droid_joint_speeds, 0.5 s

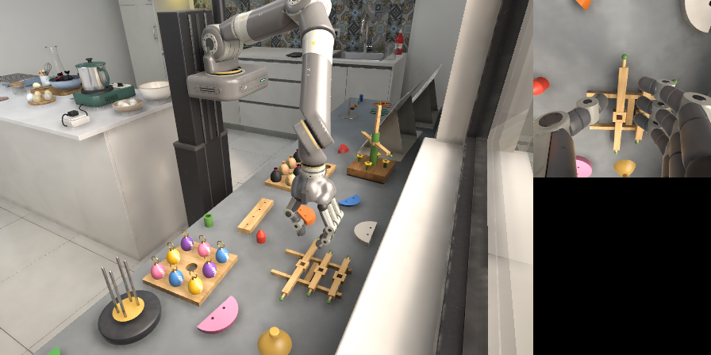R joints 9 69 -38 86 -110 -50 120, 569 -354 882, 4 -3 -100, 100 5 4, 41, tips 0 -33 176, 30 30 178, 0 31 178, -30 31 178. Torso joints 922. Base. Camera 840 -1044 1451, -45 76 -48, 87 49 -3

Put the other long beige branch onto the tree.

[0.06, 0.12, 0.03, -0.10, 0.04, 0.03, 0.00, 0.73, 0.000, 0.000, 0.000, 0.000, 0.000, 0.000, 0.000, 0.000, 0.000, 0.000, 0.000, 0.000, 0.000, 0.000, 0.000, 0.000]
